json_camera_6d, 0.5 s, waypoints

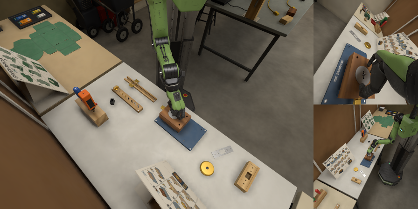R 92 41 822, -16 60 79, 47 75 -47, 40, tips 15 9 115, 15 84 116, 6 44 74, -10 40 66. Base. Camera 806, 1 -54 -84
{"arm": {"position": [0.092, 0.041, 0.822], "rotation": [0.869, -0.296, 0.396, 0.469, 0.746, -0.472], "gripper": 0.040, "thumb": [0.015, 0.009, 0.115], "index": [0.015, 0.084, 0.116], "middle": [0.006, 0.044, 0.074], "ring": [-0.010, 0.040, 0.066]}, "base": [0.000, 0.000, 0.000]}

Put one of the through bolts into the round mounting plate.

{"arm": {"position": [0.085, 0.022, 0.798], "rotation": [0.953, -0.216, 0.214, 0.298, 0.802, -0.518], "gripper": 0.040, "thumb": [0.015, 0.010, 0.115], "index": [0.015, 0.085, 0.116], "middle": [0.006, 0.044, 0.073], "ring": [-0.010, 0.041, 0.065]}, "base": [0.000, 0.000, 0.000]}
